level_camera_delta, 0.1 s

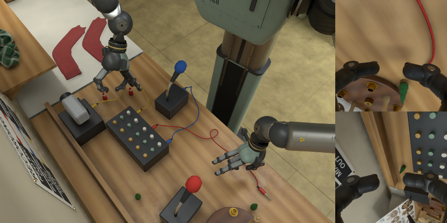R -201 731 546, -22 83 -51, 74 48 47, 27, tips 0 -23 129, 23 100 131, 0 21 131, -23 103 129. L 266 932 336, -14 97 -20, 99 15 6, 26, tips 0 23 129, 23 -102 129, 0 -21 130, -23 -103 129. Base. Camera 1004, -1 85 53, 100 1 0

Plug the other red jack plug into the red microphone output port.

R500500500500500500501t500500500i500502498m500500500r500501499 L540507468499485491501t500500500i500500500m500499500r500500500
